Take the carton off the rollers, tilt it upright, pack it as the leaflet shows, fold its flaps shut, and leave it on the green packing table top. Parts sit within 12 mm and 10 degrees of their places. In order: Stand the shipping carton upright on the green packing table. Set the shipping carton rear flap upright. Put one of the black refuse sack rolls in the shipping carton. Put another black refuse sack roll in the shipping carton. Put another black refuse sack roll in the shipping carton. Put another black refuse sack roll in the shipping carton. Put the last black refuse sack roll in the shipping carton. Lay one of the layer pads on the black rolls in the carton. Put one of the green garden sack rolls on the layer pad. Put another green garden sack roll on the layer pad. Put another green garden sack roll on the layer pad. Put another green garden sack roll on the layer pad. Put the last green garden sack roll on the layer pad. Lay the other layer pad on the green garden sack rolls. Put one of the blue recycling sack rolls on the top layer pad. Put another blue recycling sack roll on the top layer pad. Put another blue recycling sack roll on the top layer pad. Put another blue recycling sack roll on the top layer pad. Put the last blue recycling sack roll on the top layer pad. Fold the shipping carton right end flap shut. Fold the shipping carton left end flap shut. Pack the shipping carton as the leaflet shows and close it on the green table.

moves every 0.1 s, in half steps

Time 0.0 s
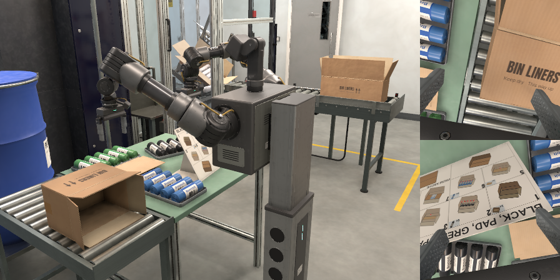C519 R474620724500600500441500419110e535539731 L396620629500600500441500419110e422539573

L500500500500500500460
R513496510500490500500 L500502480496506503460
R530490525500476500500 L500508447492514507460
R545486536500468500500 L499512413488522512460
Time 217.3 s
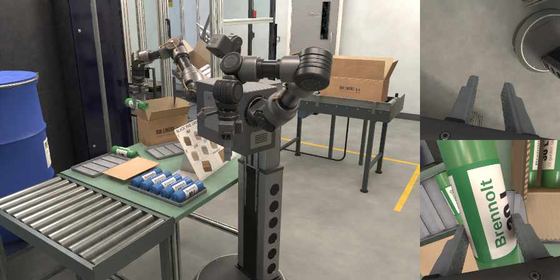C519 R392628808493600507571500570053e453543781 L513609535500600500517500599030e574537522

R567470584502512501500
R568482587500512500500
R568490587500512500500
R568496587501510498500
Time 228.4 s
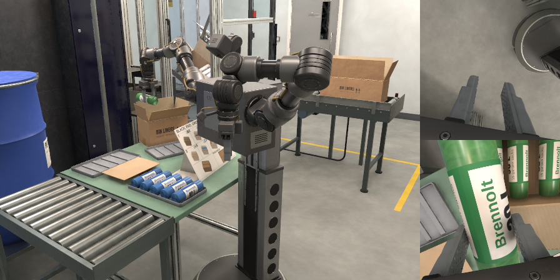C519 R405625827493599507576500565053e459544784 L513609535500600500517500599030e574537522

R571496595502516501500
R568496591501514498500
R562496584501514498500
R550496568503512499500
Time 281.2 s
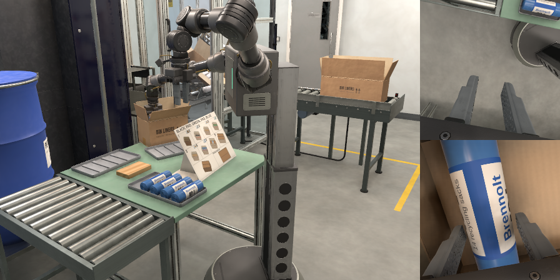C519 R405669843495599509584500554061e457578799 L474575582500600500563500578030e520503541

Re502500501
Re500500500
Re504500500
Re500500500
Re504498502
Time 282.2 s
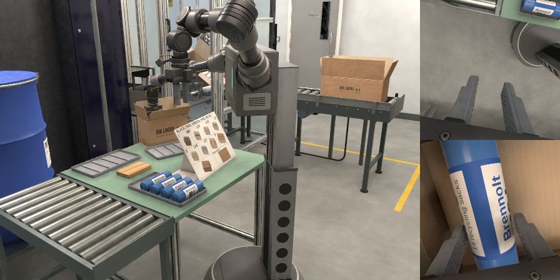C519 R405669843495599509584500554059e457578799 L474575582500600500563500578030e520503541

Re501502498
Re501502498
Re500500500
Re499498502
Re500500500
Re502500501
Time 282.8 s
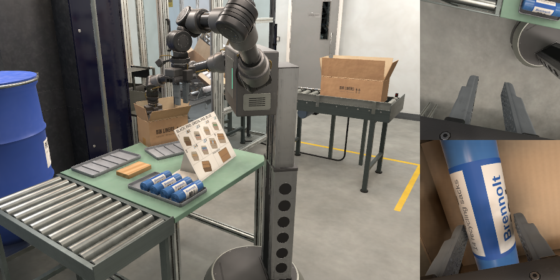C519 R405669843495599509584500554059e457578799 L474575582500600500563500578030e520503541

R500484500
R500456500
R504424502500500500503
R513404501
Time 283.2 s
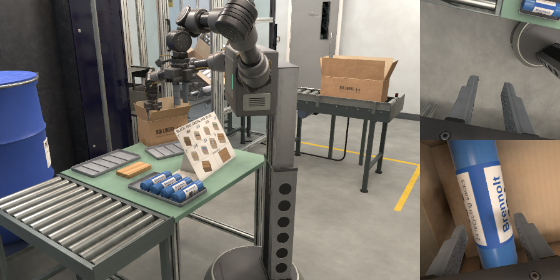C519 R405661843495599509584500554059e459570804 L474575582500600500563500578030e520503541

R516388503
R516384503500500500500
R511398481500494500500
R511420448500482500500
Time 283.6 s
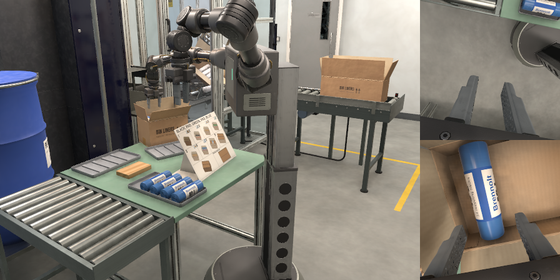C519 R408639843494599509583500555062e466553813 L474574582500600500563500578030e520503541

R511450415500470500500
R512478398498464499500
R515496388499462497500
R515504383499460497500
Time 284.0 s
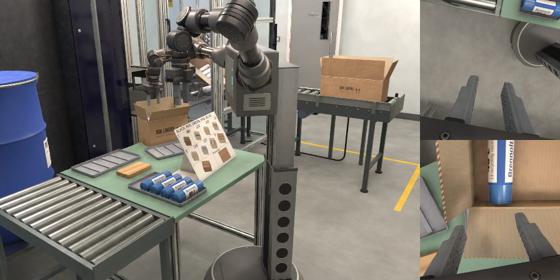C519 R410632826492599508570500571062e474547819 L474575582500600500563500578030e520503541

R512504384498460499500
R513506382498460499500
R515506383498460499500e484490486
R517508382498460499500
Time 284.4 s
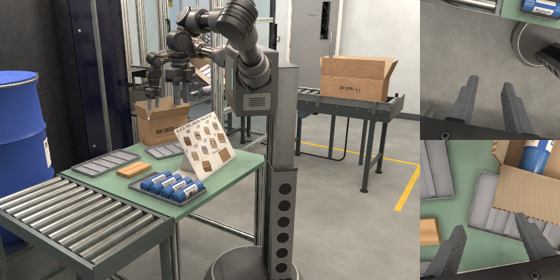C519 R413633800490599505545500589062e473546818 L474574582500600500563500578030e520503541

R516514386498460499500
R516524386498460499500
R517532389498462499500
R518538391500464500500
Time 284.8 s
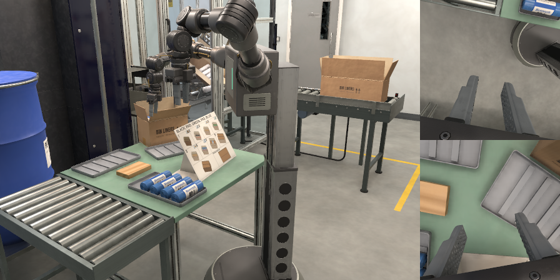C519 R416637777489599502519500598062e466546812 L474575582500600500563500578030e520503541

R519544394500464500500
R520548395498464499500
R520548397498464499500
R520548397500464500500
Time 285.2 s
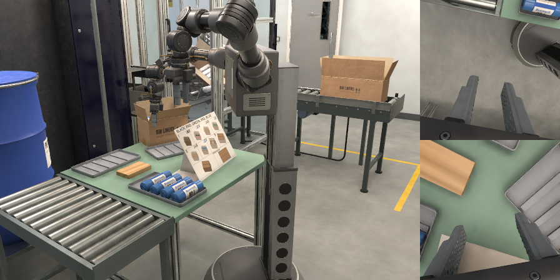C519 R419646759490599500497500600062e457551802 L474575582500600500563500577030e520503541

R520548397500464500500
R520548395498464499500
R520546397498464499500
R520548397500464500500e459530417
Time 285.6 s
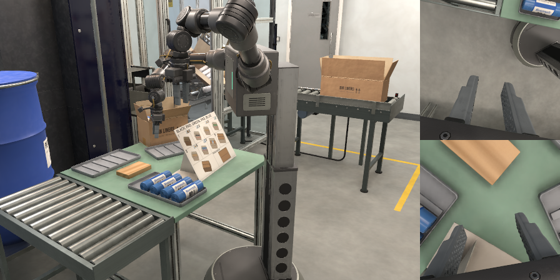C519 R424657735491600497468500595062e447558788 L474575582500600500563500578030e520503541

R520548397499466502500
R520548397499464502500
R520548397500464500500
R520548397500464500500
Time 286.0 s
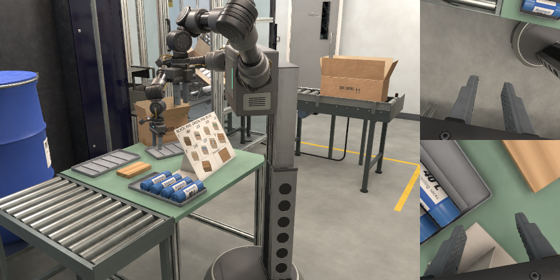C519 R427666714491599495446500584062e441566769 L474575582500600500563500578030e520503541

R520548397498464499500
R520546397497464501500
R519544403499466502500e496532405
R518542409499470502500e500528405
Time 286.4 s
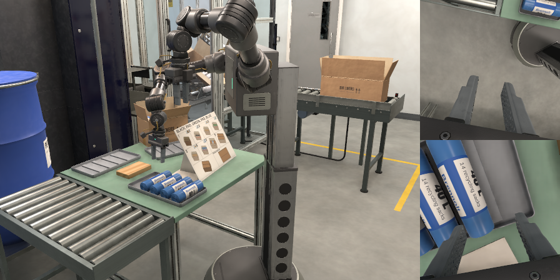C519 R431675696493599492429500570062e439574750 L474575582500600500563500578030e520503541

R513528435500478500500
R509514467
hold
hold
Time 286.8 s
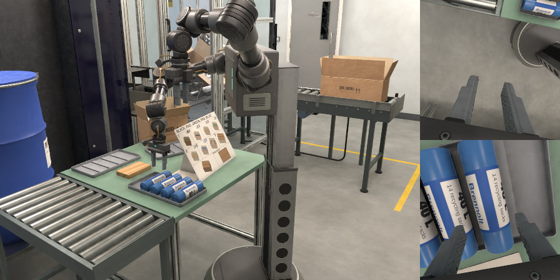C519 R433680684494599492420500560062e439576741 L474575581500600500563500578030e520503541

hold
hold
hold
R498530499
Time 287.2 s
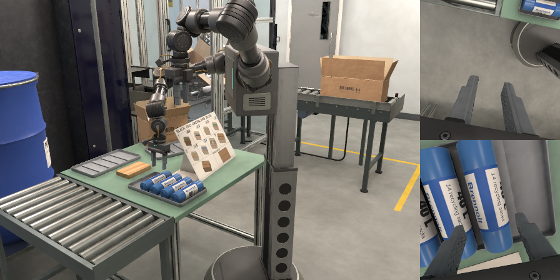C519 R433680685494599492420500561062e439576741 L474575582500600500563500577030e520503541

R497560501
R500578504500498500500
R498570504
R499552502
